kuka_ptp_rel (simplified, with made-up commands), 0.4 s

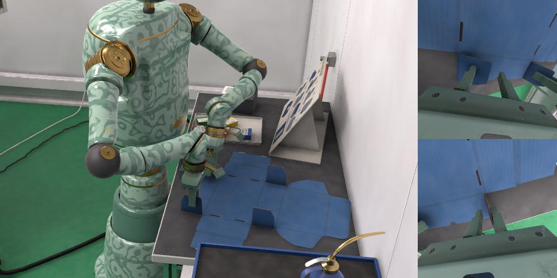R joints 45 55 -71 123 89 -104 87, 326 -231 903, -2 1 -100, 17 -98 -1, 22. L joints 61 19 -98 113 68 -76 131, 297 -51 895, 6 -38 -92, 16 -91 38, 50. Torso joints 414. Base. Camera 920 -1424 1912, -36 78 -51, 90 43 3

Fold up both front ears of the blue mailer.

R: PTP_REL {A1 -3.48, A2 0.56, A3 4.47, A4 -0.43, A5 2.32, A6 12.35, A7 -8.91}
R: GRIP(50.0)
L: PTP_REL {A1 -1.68, A2 -0.11, A3 -0.15, A4 -1.86, A5 -2.26, A6 2.45, A7 -1.88}
